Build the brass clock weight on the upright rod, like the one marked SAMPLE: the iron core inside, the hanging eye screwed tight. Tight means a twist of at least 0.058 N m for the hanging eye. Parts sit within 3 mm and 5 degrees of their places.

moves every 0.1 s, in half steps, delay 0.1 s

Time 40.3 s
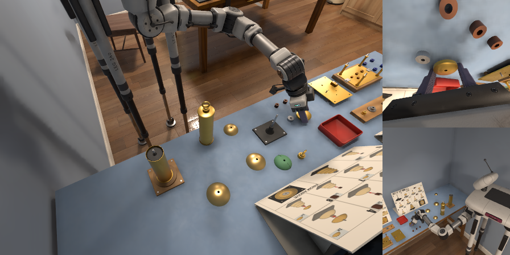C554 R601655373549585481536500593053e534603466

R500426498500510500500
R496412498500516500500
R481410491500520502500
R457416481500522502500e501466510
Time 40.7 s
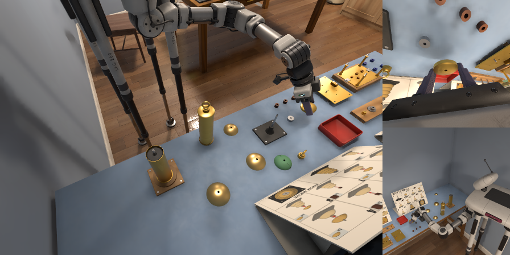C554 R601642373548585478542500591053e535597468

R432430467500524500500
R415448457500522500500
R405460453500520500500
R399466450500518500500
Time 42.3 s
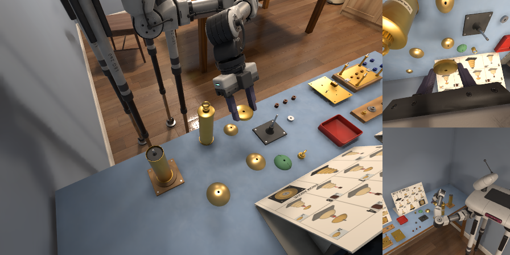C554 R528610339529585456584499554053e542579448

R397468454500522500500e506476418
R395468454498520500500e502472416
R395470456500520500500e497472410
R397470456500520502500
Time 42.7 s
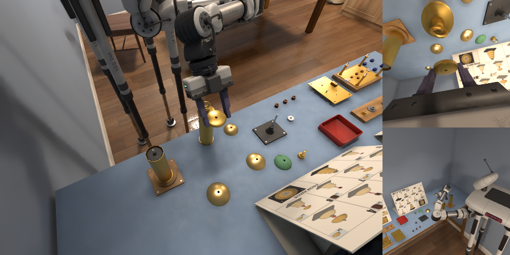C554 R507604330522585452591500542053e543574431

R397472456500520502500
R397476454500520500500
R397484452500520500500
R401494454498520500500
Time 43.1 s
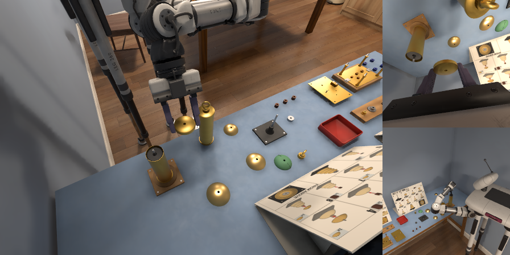C554 R486599321515585450596500529053e541567413

R417512462498520500500
R440528473500518500500e484516449
R465536483500514502500
R483532491500510502500
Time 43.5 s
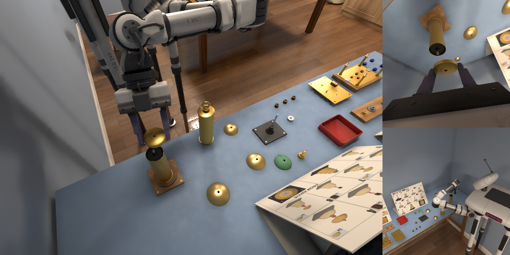C554 R469601314509585448599499516053e536566398

R492520495
R498510500
hold
R500502502
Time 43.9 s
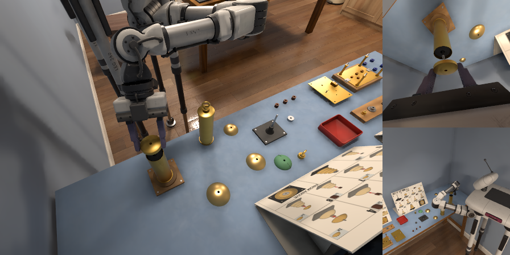C554 R467606312506585448599500512053e535569396

hold
hold
hold
R500502500
R498508500
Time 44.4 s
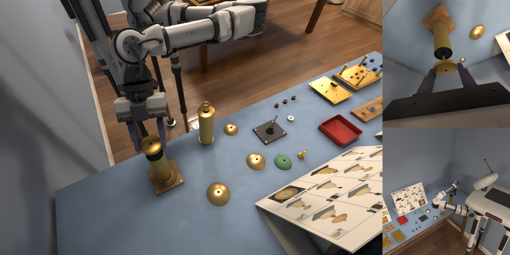C554 R467606313506585448599500512053e535569396

R498512502500502498500
R498514502
R500512502
R500512500
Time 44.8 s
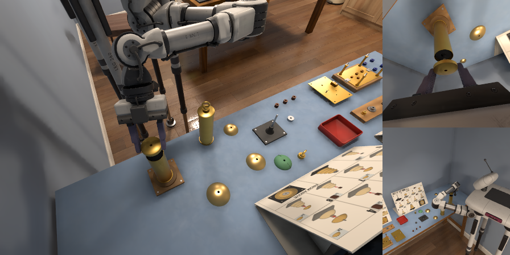C554 R466608313506585448599499511053e535570396

R500508500
R500506500
R500504502
R498504502
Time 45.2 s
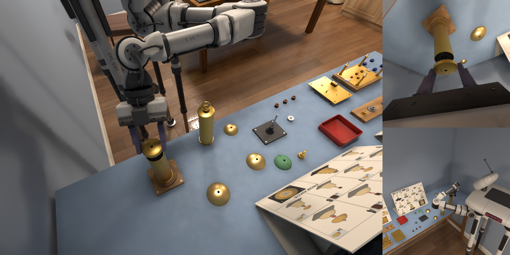C554 R466610313506585448599499511053e536571396

R498504500
R500504498
R502504498
R502502500
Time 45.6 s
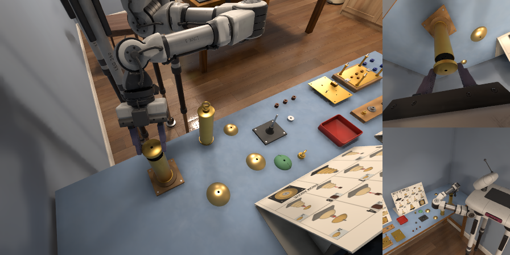C554 R466611313506585448599499511053e536571396

R502502502
R500502502
R500504502
R500504500
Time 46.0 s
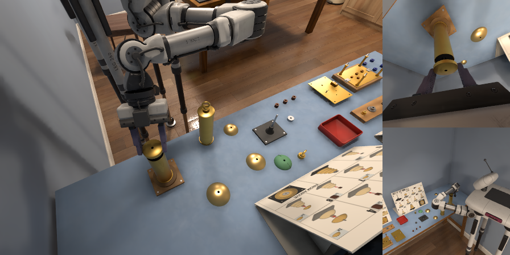C554 R466611313506585448599499511053e536571396

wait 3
R500500500
R500502500500498502500
R500506500
R500510500
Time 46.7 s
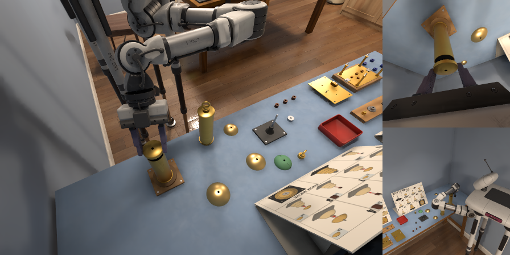C554 R466612313506585448599500511053e536572396

R500510500
R500514500
R500518500
R500522500
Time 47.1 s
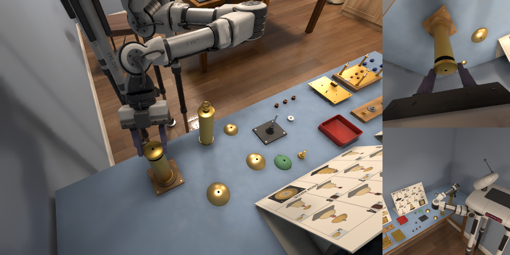C554 R466613313506585447599500512053e536573397

R500518498
R500508500
R500506502
R500506500500500500500
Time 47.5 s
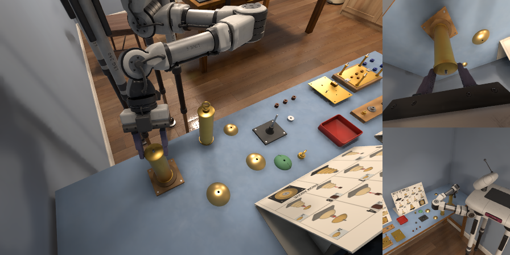C554 R467616313506585448599500512053e536574396

hold
hold
R500500500500500500500
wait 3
R500500500500500500523
hold
hold
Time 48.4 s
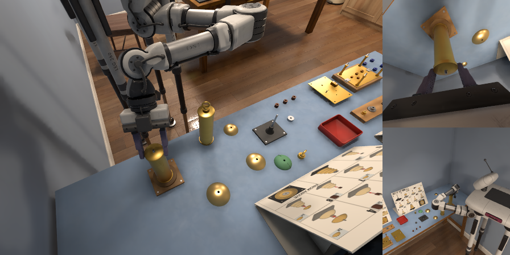C554 R467616313506585447599500512053e536574396

hold
hold
hold
hold
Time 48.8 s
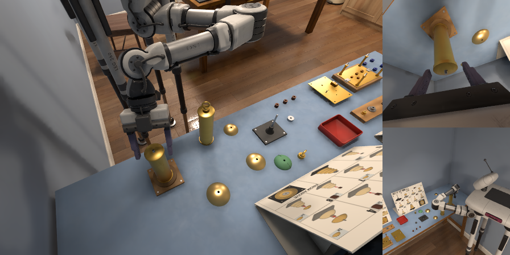C554 R467616313506585447599500512076e536574396

hold
R500494506
R497486512500500500503
R496470522502496502500
R496460528502492504500
R498462526502488504500
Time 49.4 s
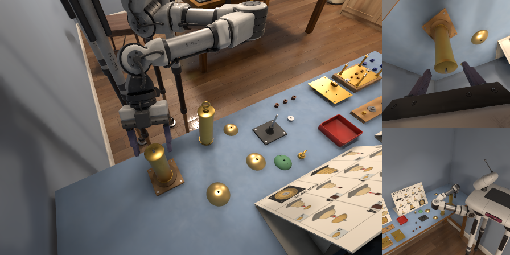C554 R466613315506585448599500512076e536572397

R500472520502486504497
R511480517502478506500
R527486516503470508496
R553498516503466510506
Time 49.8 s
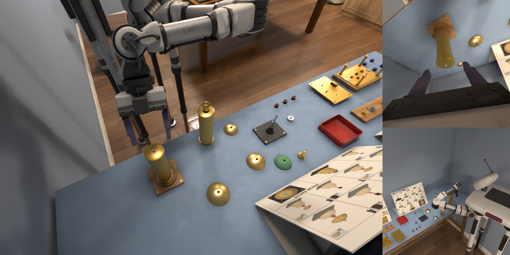C554 R466607319509586450597503523079e536568399

R577510512505462512500e519522546
R596524509505456512500
R604530506507450515497
R610534506507448515507
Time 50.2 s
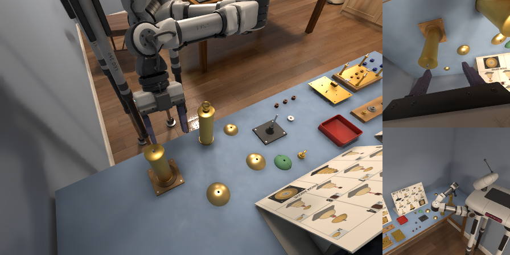C554 R480608322514588455587510547075e539571407

R612532508507448515505
R612534508505448514500
R610536508505448514500e507528539
R608538508505448516500e506534533
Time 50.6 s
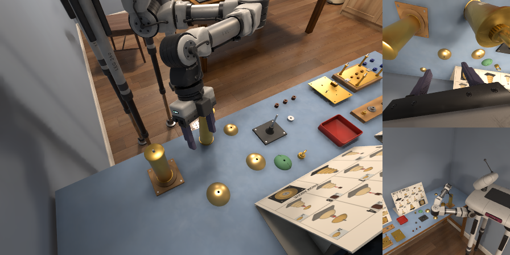C554 R502615323519592465564515576072e542576417

R608538508505448516507
R608534508505446514500
R608534508507448515500
R608532510507448515500
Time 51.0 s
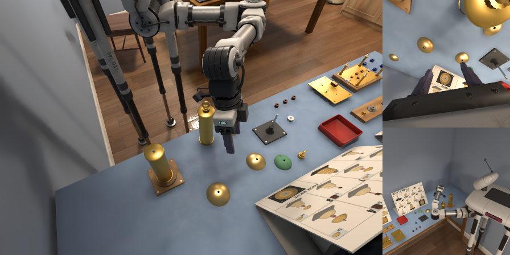C554 R524622325519595476530517594067e543581423

R607536512507448515497
R607536512505448514507
R606534510505448514500e499518492
R606530510505448514500e497520484
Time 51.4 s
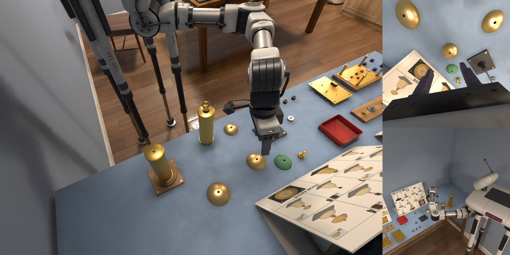C554 R546629327515598487493514599064e543584424

R606530510505448514497
R606528510505448514507
R600530510505450514500
R588528507505456512500
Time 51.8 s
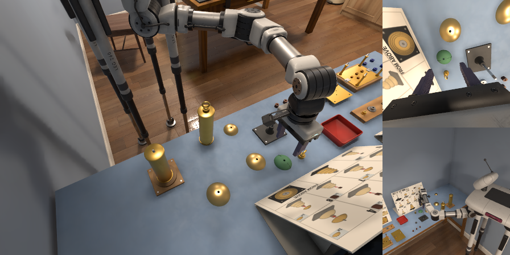C554 R567635329507600495457507590064e542587419

R572524503505464508500
R550516502504474504500
R532510500502484502500
R514504499500492500500
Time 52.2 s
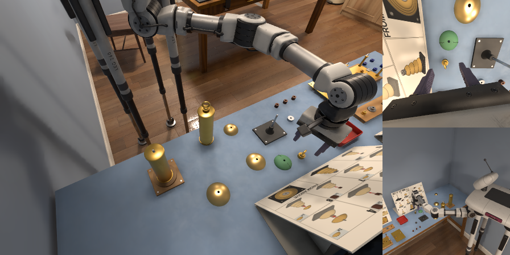C554 R582640330500600500435500576061e541587411

hold
R500500498500500500503
hold
hold
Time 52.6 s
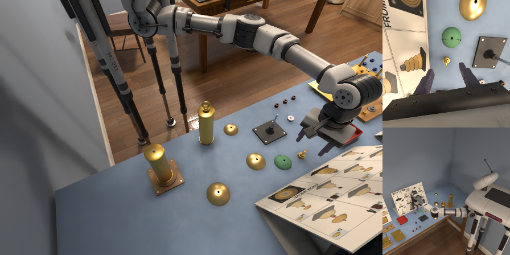C554 R584641330500600500432500573061e540587409

hold
R500498500500500500497
hold
R500500500
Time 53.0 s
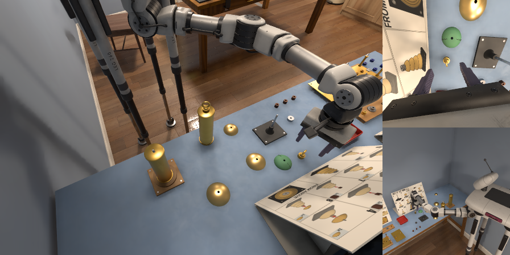C554 R584641330499600500432499574064e540587409

hold
hold
R500510500500500498497
R500524500498500498491
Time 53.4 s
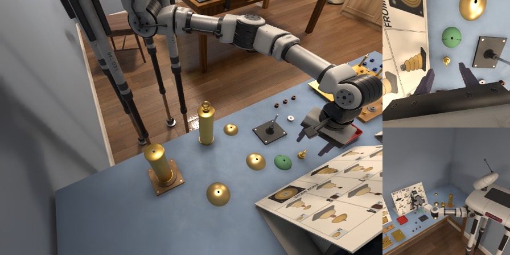C554 R584641330499600500432499574060e540587409

R500542502
R502554502
R500558500
R500556500500500500497
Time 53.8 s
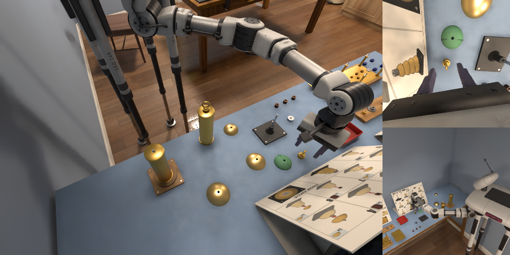C554 R584648330500600499432501574051e540591410

R500544500500500500507
R500532500
R500518500
hold
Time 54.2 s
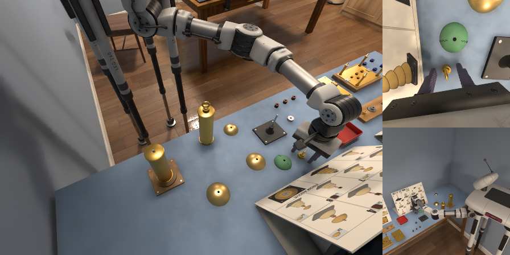C554 R584657330500600500432500574048e539595409

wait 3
R500502500500500500460
R500502500500500500460
R500502500500500500460
hold
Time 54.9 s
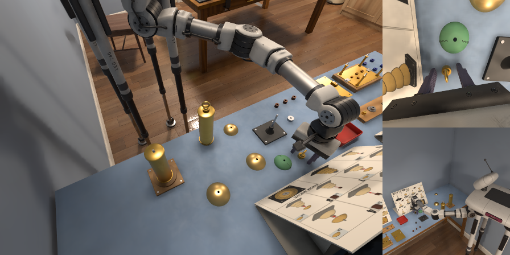C554 R584658330500600500432500573047e539595409

R500500500500500500460
hold
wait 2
R500496500
R502484500
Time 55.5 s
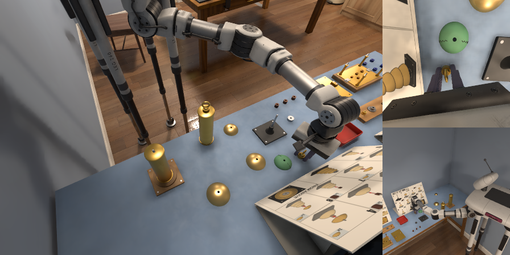C554 R584658330500600500432500573021e539595409

R502470500500498500500
R500458500500494500500
R500446500500488500500
R500436498500480500500
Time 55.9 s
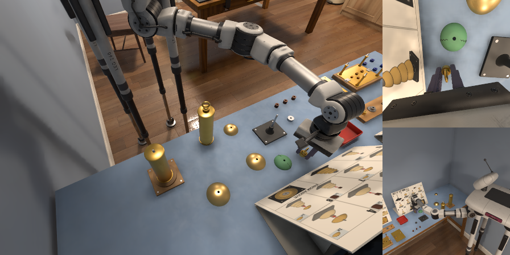C554 R584653330500600500431500572021e540593410

R500436496500476500500
R496448498500480500500
R496458498500482500500
R496460500500480500500
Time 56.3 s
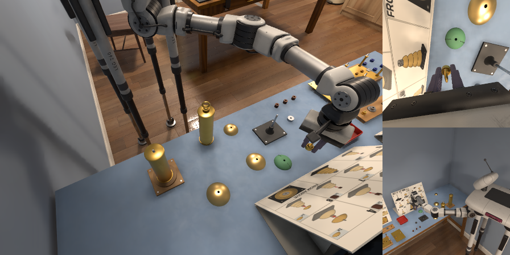C554 R584641330500600500422500562021e540587410

R488454497500476500500e500490502
R474448496500468500500e501488508
R452446494500462502500
R432444493502460500500
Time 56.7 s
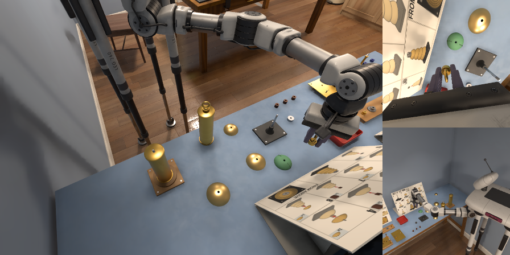C554 R581633329500600499412501548021e541585410

R417450490500462502500
R411460489500464500500e505480514
R415472490500468502500
R423480490500474502500
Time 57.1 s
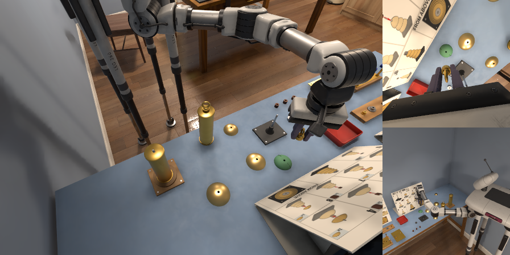C554 R564622327501600500402501520021e542580414

R423484490500474502500e500468506
R412484491500468500500e500452506
R400480490502462500500
R392478490500460502500
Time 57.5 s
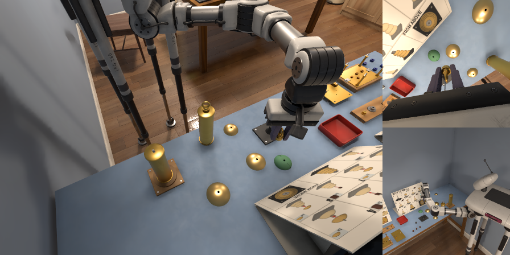C554 R550619326501600500400501503021e542575415

R391480486500460502500
R395478482500458502500
R395476480500458502500
R395478482500458500500
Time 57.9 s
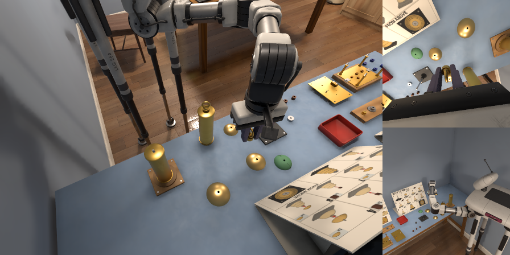C554 R526614323500600500404500472021e540570410

R393476484500458500500
R393474486500458500500
R391474486500458502500
R391478484500458502500
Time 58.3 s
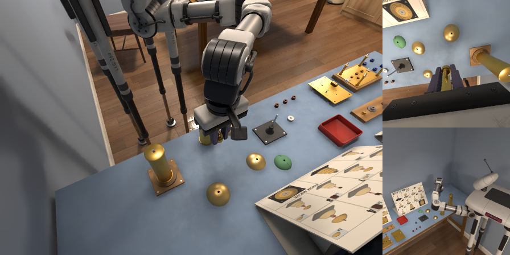C554 R507610320500600500414500449021e538567404

R391478482500458502500
R389476482500458500500e467476437
R393478484500460500500
R401484486500462500500
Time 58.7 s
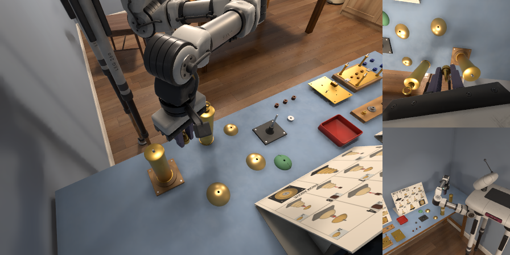C554 R486605317500600500433500426021e532561393

R420500492500464502500
R442516496500468502500
R468528498500476502500
R486526497500484500500
